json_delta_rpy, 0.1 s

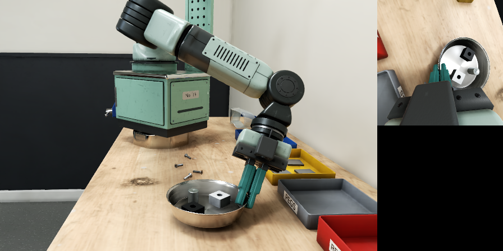R 268 500 37, 56 2 -83, 51 -80 32, 6. Camera 740 778 293, -73 -65 -22, -66 75 1

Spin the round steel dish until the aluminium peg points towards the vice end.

{"arm": {"position": {"x": 4.6, "y": 1.8, "z": -0.1}, "rotation": {"roll": -0.1, "pitch": 0.1, "yaw": -4.1}}}
